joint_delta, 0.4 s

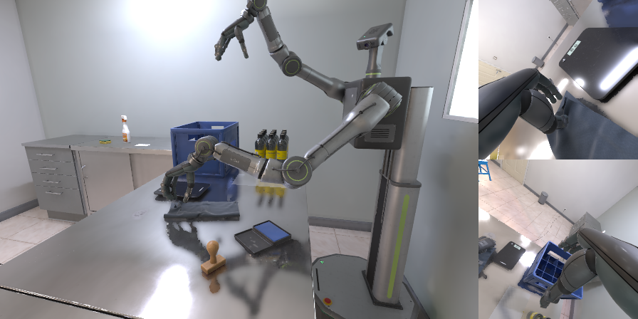R joints 117 -3 40 10 -114 35, 696 140 612, 0 0 -100, 100 0 0, 114, tips 18 -13 147, 25 124 148, 5 125 149, -15 125 145, -33 123 122. L joints 42 33 68 27 -69 -15, 829 481 43, 8 20 -98, -98 19 -4, 39, tips 18 -27 148, 25 -84 149, 5 -85 149, -15 -85 144, -33 -87 130. Torso joints 786. Camera 386 1270 426, 23 -94 -25, -97 -24 -1

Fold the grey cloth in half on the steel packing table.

L487498491516532483499t500500500m500500500l500500500
